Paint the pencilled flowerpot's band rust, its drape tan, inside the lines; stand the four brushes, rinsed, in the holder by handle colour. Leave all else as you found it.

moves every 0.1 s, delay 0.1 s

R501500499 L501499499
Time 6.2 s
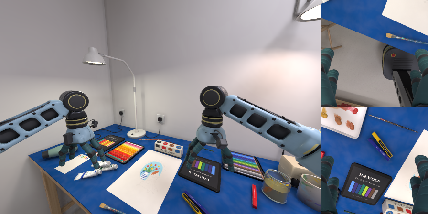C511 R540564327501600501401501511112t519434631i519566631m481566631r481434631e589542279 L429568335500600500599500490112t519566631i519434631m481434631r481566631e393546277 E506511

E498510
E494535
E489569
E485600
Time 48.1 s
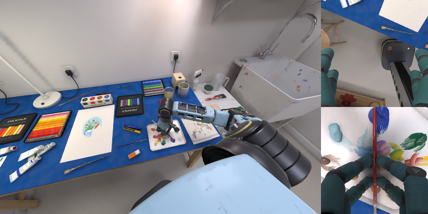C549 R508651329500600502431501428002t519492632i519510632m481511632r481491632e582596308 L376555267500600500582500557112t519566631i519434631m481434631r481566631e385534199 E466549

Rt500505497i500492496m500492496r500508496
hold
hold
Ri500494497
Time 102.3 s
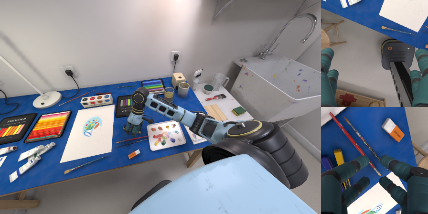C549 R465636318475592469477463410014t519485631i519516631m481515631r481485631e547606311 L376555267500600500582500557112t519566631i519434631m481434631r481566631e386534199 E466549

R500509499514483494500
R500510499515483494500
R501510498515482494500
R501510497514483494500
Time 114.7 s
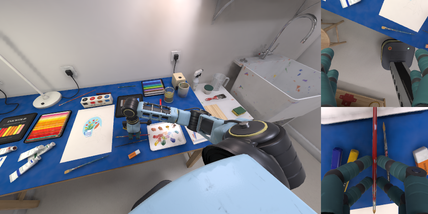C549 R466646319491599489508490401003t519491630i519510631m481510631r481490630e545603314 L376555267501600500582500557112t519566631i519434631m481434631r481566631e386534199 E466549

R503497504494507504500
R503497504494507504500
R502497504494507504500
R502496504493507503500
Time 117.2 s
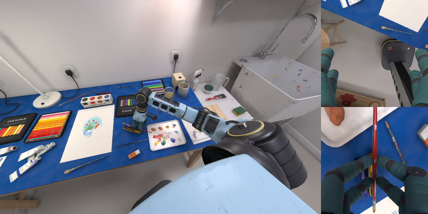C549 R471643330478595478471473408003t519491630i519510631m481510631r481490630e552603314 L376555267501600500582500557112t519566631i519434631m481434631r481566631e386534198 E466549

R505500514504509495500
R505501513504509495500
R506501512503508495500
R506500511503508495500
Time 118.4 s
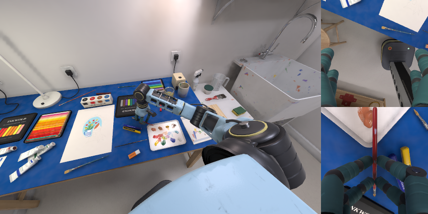C549 R475644343492600495442491419003t519491630i519510631m481507630r481493629e549600317 L376555267500600500582500557112t519566631i519434631m481434631r481566631e386534198 E466549

R506503510504509495500
R506501509504508495500
R505502508503507496500
R503504508502505497500
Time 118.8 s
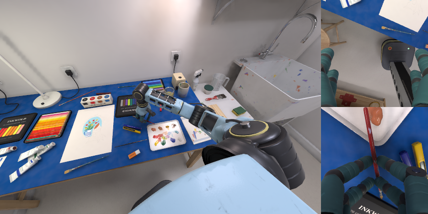C549 R477645347498600499434498425003t519491630i519510631m481507630r481493629e547600317 L376555267500600500582500557112t519566631i519434631m481434631r481566631e386534198 E466549

R502506506i500496499m500497499
R502508505501501499500
R503506503
R503505502
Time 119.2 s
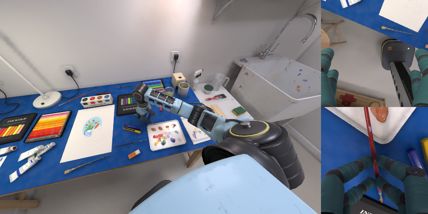C549 R477647349500600501431500427003t519491630i519510631m481507630r481493629e547600317 L376555267501600500582500557112t519566631i519434631m481434631r481566631e386534199 E466549

Ri500496498
Rr500502500
Rt500502501i500497501m500497501r500501502
hold
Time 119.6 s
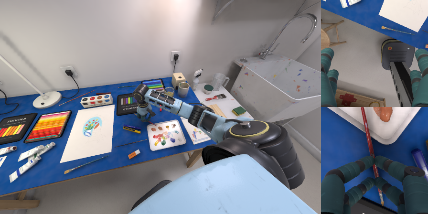C549 R478648350500600501431501428000t519493630i519507630m481507631r481493630e547600317 L376555267501600500582500557112t519566631i519434631m481434631r481566631e386534198 E466549

Rt500503501r500503501
Rt500502499i500497498m500496498r500504498
Rt500504498i500494497m500493497r500507497
Rt500504498i500493497
R501499499500499500500t500502499i500496498m500495498r500504498
R501500499500498500500t500496500i500502499m500503499r500498499
R501500499500496500500t500491500i500508500m500509499r500492500
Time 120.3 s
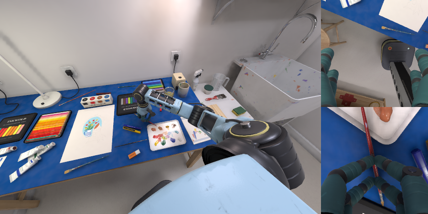C549 R478648350500600501431501427000t519493631i519506631m481506632r481493631e547600317 L376555267501600500582500557112t519566631i519434631m481434631r481566631e386534198 E466549

R502500500500494500500t500491500i500509500m500510499r500491500
R502501500500491500500m500508500
R503501500500489500500
R503501499500489501500
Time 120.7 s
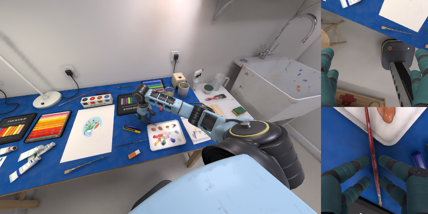C549 R478648350500600501437501422014t519484631i519515631m481515631r481485631e547599318 L376555267501600500582500557112t519566631i519434631m481434631r481566631e386534198 E466549

R503501499500491501500
R502501499500494500500
R502500500500497500500
hold
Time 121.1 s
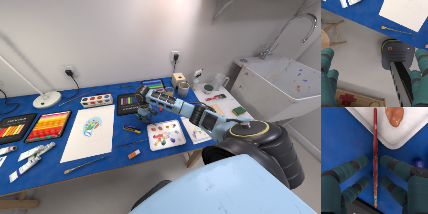C549 R479649350499600501445501416016t519484631i519516631m481516631r481484631e548599318 L376555267500600500582500557112t519566631i519434631m481434631r481566631e386534198 E466549

hold
hold
R501500499
R500501498499501498500
R500501497498502496500
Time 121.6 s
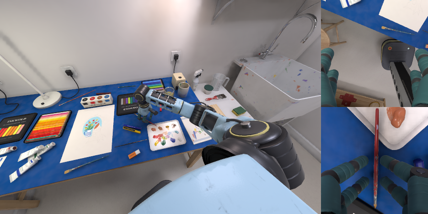C549 R479649350500600501446500416016t519484631i519516631m481516631r481484631e548599318 L376555267500600500582500557112t519566631i519434631m481434631r481566631e386534198 E466549

R501503496
R502503497
R502504497
R501503499499500500500
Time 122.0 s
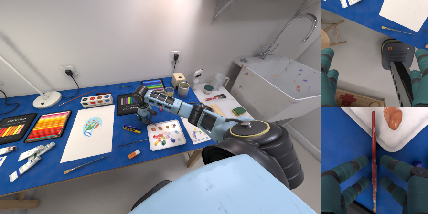C549 R479650349503600499444501417016t519484631i519516631m481516631r481484631e547599318 L376555267501600500582500557112t519566631i519434631m481434631r481566631e386534198 E466549

R501503500
R501503500
R501502500
hold
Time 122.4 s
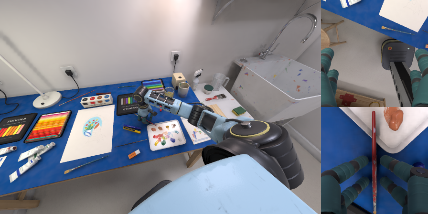C549 R479651349503600498444500417016t519484631i519516631m481516631r481484631e546599318 L376555267501600500582500557112t519566631i519434631m481434631r481566631e386534198 E466549

R501501500
R501501500
hold
R500501499
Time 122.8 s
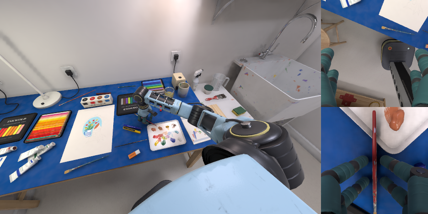C549 R479652349503600498444500417016t519484631i519516631m481516631r481484631e546599318 L376555267501600500582500557112t519566631i519434631m481434631r481566631e386534198 E466549

R501501499
R501501500
R501501500
R501501500
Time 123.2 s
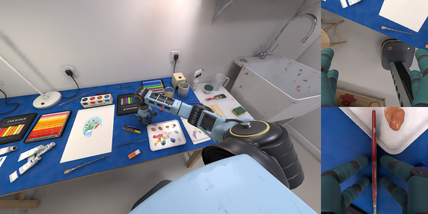C549 R479652349503600498444500417016t519484631i519516631m481516631r481484631e546599317 L376555266500600500582500557112t519566631i519434631m481434631r481566631e386534198 E466549

hold
R501502500
R500502500
R501500500
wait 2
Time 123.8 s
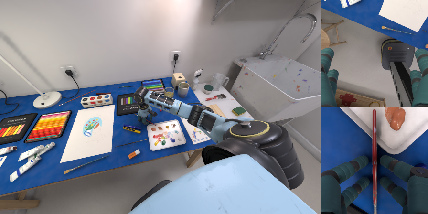C549 R479652349503600498444500417016t519484631i519516631m481516631r481484631e546599318 L376555267500600500582500557112t519566631i519434631m481434631r481566631e386534199 E466549

Rr500500501
Rm500500501
hold
R500500499t500504500i500495500m500495500r500505500
Rm500494500
Rt500504500r500506500
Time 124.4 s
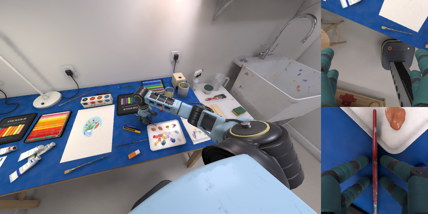C549 R479652349503600498444500417012t519486631i519514631m481514631r481486631e546599318 L376555267500600500582500557112t519566631i519434631m481434631r481566631e386534199 E466549

Rt500504500i500495500m500495500r500505500
Rt500504500i500495500m500494500r500505500
Rt500504500i500495500m500499500r500501500
Rt500502499i500497498m500496498r500505498
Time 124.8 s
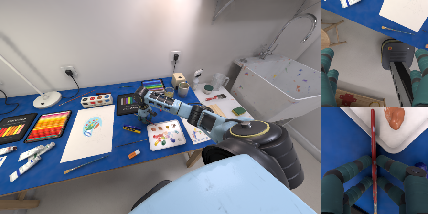C549 R479652349503600498444500417004t519490631i519510632m481510632r481490632e546599318 L376555267501600500582500557112t519566631i519434631m481434631r481566631e386534199 E466549

Rt500502498i500495497m500494497r500507497
Rr500506497
hold
Ri500496499r500505498
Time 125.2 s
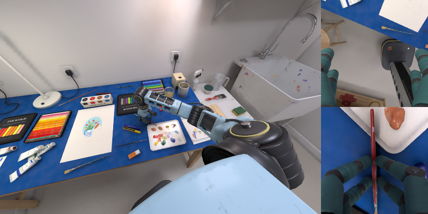C549 R479652349503600498444500417003t519489630i519509631m481510631r481490631e546599318 L376555267501600500582500557112t519566631i519434631m481434631r481566631e386534199 E466549

hold
hold
hold
hold
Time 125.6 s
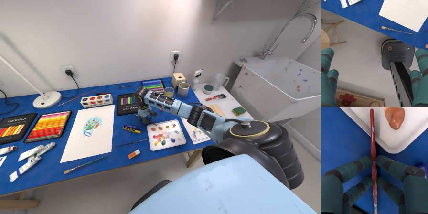C549 R479652349503600498444500417004t519489630i519509631m481510631r481490631e546599318 L376555267501600500582500557112t519566631i519434631m481434631r481566631e386534199 E466549

R502498499501500500500
R502497499501500501500
R502495499
R501494499501500502500
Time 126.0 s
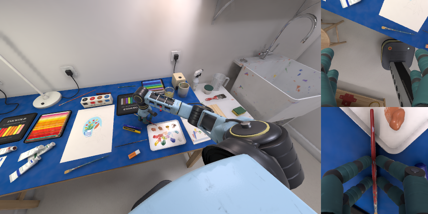C549 R479652349502600499444501417004t519489630i519509631m481510631r481490631e547599317 L376555267501600500582500557112t519566631i519434631m481434631r481566631e386534198 E466549

R501494499
R501495500501500502500
R501495500
R500495500502500501500
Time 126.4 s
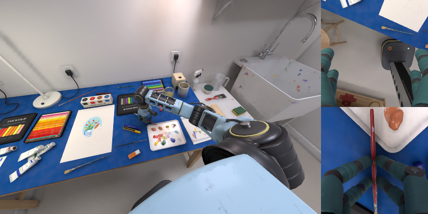C549 R479650349501600500444500417004t519489630i519509631m481510631r481490631e548599318 L376555267501600500582500557112t519566631i519434631m481434631r481566631e386534198 E466549

R500496500501500501500
R500498500501501501500
R501498501500502501500
R501499502500504500500
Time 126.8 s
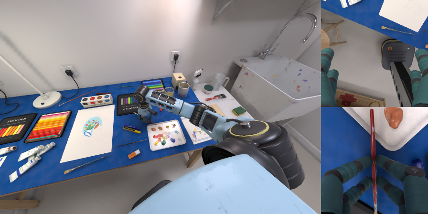C549 R479649349500600501444501417004t519489630i519509631m481510631r481490631e549599318 L376555267501600500582500557112t519566631i519434631m481434631r481566631e386534198 E466549

R501499503500505500500
R501499503500506500500
R501499503500507500500
R501499503500507500500
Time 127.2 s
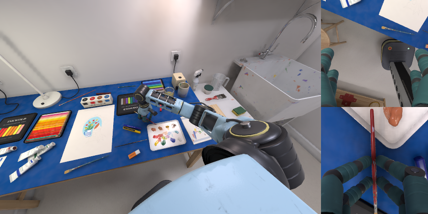C549 R479649350500600501439501421004t519489630i519509631m481510631r481490631e548599318 L376555267501600500582500557112t519566631i519434631m481434631r481566631e386534198 E466549

R500499504500507500500
R500499504501506500500
R500499504501506500500
R501499504501507500500
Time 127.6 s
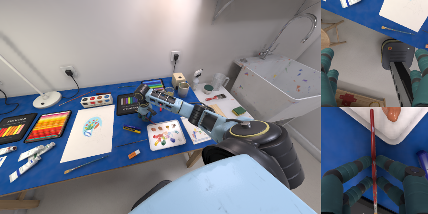C549 R479649352500600501433501426004t519489630i519509631m481510631r481490631e547599318 L376555267500600500582500557112t519566631i519434631m481434631r481566631e386534198 E466549

R501499504500507500500
R501500503500506500500
R500500503500505500500
R500499503500504501500
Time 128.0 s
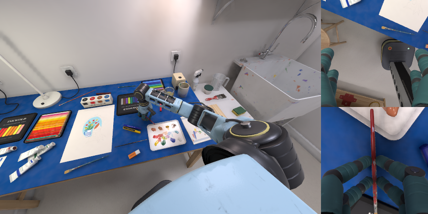C549 R479649353500600502428501431004t519489630i519509631m481510631r481490631e546599318 L376555267500600500582500557112t519566631i519434631m481434631r481566631e386534198 E466549

hold
R501499501
R502500500500501500500
hold
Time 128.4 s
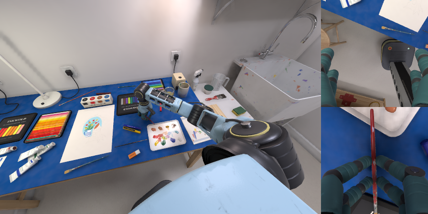C549 R479648354499600501426501433004t519489630i519509631m481510631r481490631e546599318 L376555267501600500582500557112t519566631i519434631m481434631r481566631e386534198 E466549

hold
hold
R500498499500501500500
R500496499500502500500
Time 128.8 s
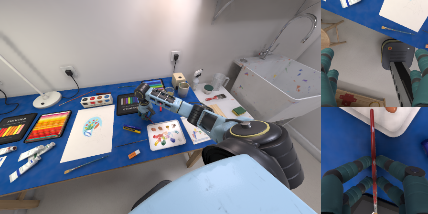C549 R479649354500600501425501434004t519489630i519509631m481510631r481490631e546599318 L376555267501600500582500557112t519566631i519434631m481434631r481566631e386534198 E466549

R501494499500504500500
R501494499500506500500t500502500i500495498m500495498
R502495498500508500500
R501496498500509500500
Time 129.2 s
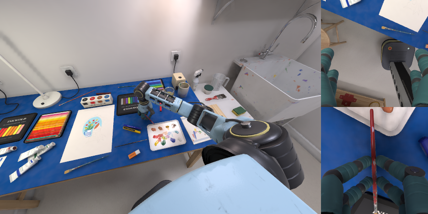C549 R479647354500600501421501438004t519489631i519509631m481510631r481490631e546599318 L376555267501600500582500557112t519566631i519434631m481434631r481566631e386534198 E466549

R501497498500510500500
R501497499500510500500
R502497499500509500500
R502497499500509500500
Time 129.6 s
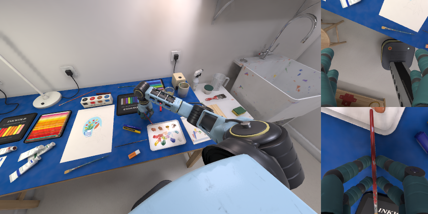C549 R479646353500600501415501448004t519489631i519509631m481510631r481490631e546599317 L376555267501600500582500557112t519566631i519434631m481434631r481566631e386534198 E466549

R501497498500509500500
R501497498500509500500
R501497498500509500500
R501497498500509500500
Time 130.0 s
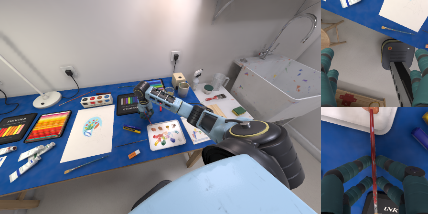C549 R479645353500600501410501457004t519489631i519509631m481510631r481490631e546600317 L376555267501600500582500557112t519566631i519434631m481434631r481566631e386534198 E466549

R502498498500509500500
R502498498500509500500
R502498498500509500500
R501498498500510500500
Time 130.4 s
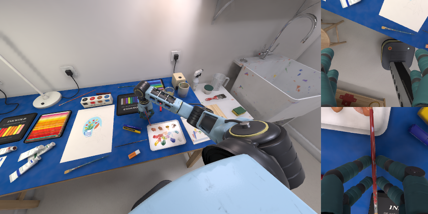C549 R479644352501600501406501467004t519489631i519509631m481510631r481490631e546601316 L376555267501600500582500557112t519566631i519434631m481434631r481566631e386534198 E466549

R501499498501509500500
R501500499501509500500
R502500499500509500500
R502500498500509501500
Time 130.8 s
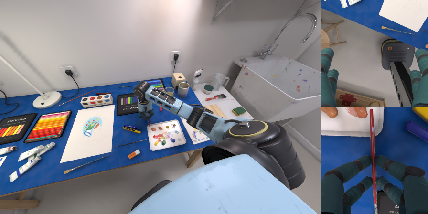C549 R479644352501600502403501477004t519489631i519509631m481510631r481490631e546601316 L376555267501600500582500557112t519566631i519434631m481434631r481566631e386534198 E466549

R502499498500509501500
R502499498500509500500
R502499499500509500500
R502499498500509500500
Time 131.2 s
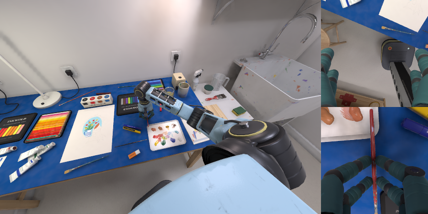C549 R480644351501600501401501487004t519489631i519509631m481510631r481490631e546602315 L376555267501600500582500557112t519566631i519434631m481434631r481566631e386534198 E466549

R502499498500509500500
R502499498499508500500
R501500498499506500500
R501500499499504500500
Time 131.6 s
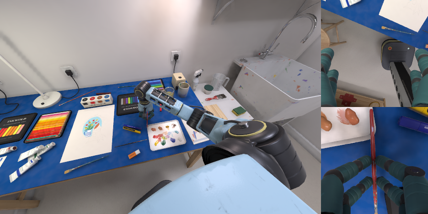C549 R480644351501600501400501497004t519489631i519509631m481510631r481490631e546603314 L376555267501600500582500557112t519566631i519434631m481434631r481566631e386534198 E466549

hold
hold
R501499499
hold
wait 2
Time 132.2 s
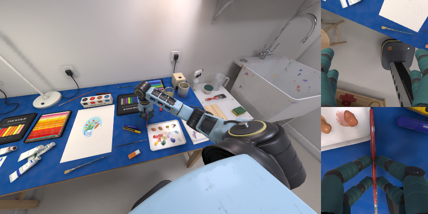C549 R480644351501600500400501499004t519489631i519509631m481510631r481490631e546603314 L376555267501600500582500557112t519566631i519434631m481434631r481566631e386534198 E466549

R501500500500501500500
R501499500499502500500
R501499499499504500500
R501499499498506500500
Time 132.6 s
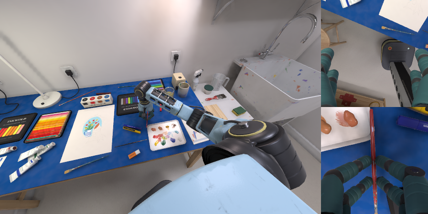C549 R480644351501600499400501501004t519489631i519509631m481510631r481490631e545603314 L376555267501600500582500557112t519566631i519434631m481434631r481566631e386534198 E466549

R501499498498507500500
R502499498497508501500
R502499498497508501500
R502499498496508501500
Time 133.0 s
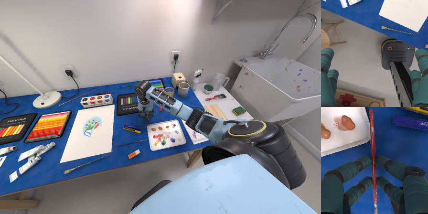C549 R480644350500600496400501509004t519489631i519509631m481510631r481490631e545603314 L376555267501600500582500557112t519566631i519434631m481434631r481566631e386534198 E466549

R502498498496508500500
R501498498496508500500
R501497498496508501500
R502496498495508501500
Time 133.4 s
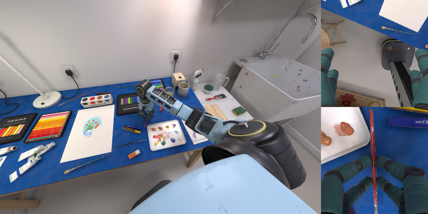C549 R480643350499600492402501519004t519489631i519509631m481510631r481490631e544603314 L376555267501600500582500557112t519566631i519434631m481434631r481566631e386534198 E466549

R502496498495508502500
R501496498495508501500e500497503
R501495498495508502500t500503499i500496498m500496499
R501495498495508501500e502495505
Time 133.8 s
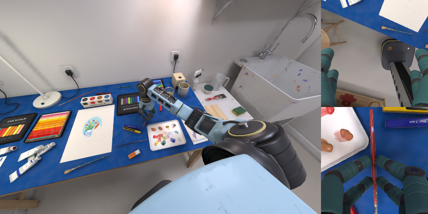C549 R481642349497599486404501528003t519489631i519509631m481510631r481490631e544603314 L376555267501600500582500557112t519566631i519434631m481434631r481566631e386534198 E466549

R501495497495508502500
R501495497495508502500e504495504
R501494498495508502500
R500494498495508502500e504495505
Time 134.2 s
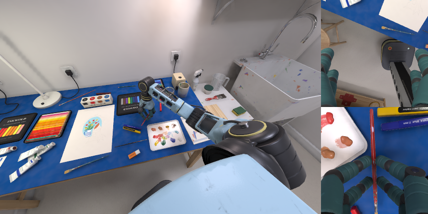C549 R481641348493598481407501537003t519489631i519509631m481510632r481490631e546602315 L376555267501600500582500557112t519566631i519434631m481434631r481566631e386534198 E466549

R499494498496509502500
R499495497496509502500e505496504
R499495497496508502500
R500494496496508503500e506496503
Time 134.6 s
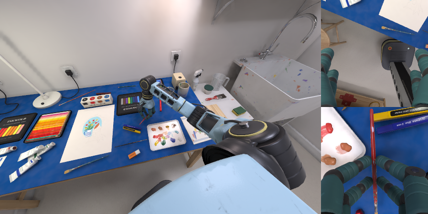C549 R480639347489597477411501546003t519489631i519509631m481510632r481490631e547601316 L376555267501600500582500557112t519566631i519434631m481434631r481566631e386534198 E466549

R499494496496508503500
R500494496496508503500e507497503
R500495496495508503500
R501495496495508503500e508497503
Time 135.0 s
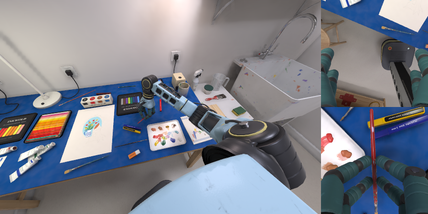C549 R479637346484595474416500554003t519489631i519509631m481510632r481490631e549600317 L376556267501600500582500557112t519566631i519434631m481434631r481566631e386534198 E466549

R500495496495508503500
R500494496496508503500
R499495496496507503500
R499496496496507503500
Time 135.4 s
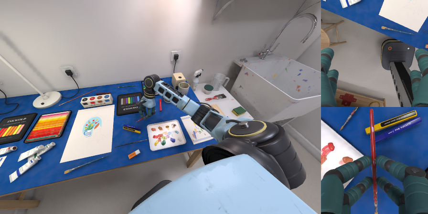C549 R479635345478593471421501561003t519489631i519509631m481510632r481490631e552600317 L376555267501600500582500557112t519566631i519434631m481434631r481566631e386534198 E466549

R499497496497505503500
R499497497498504502500
hold
hold
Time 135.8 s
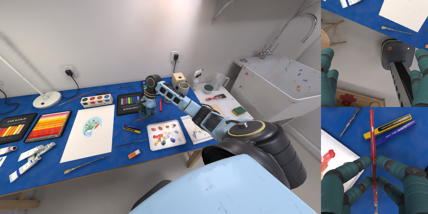C549 R478634344474592469424501565003t519489631i519509631m481510632r481490631e552601316 L376555267501600500582500557112t519566631i519434631m481434631r481566631e386534198 E466549

hold
R501499498499501501500
R501498498499502502500
R500497497498504502500
R499496497497505503500
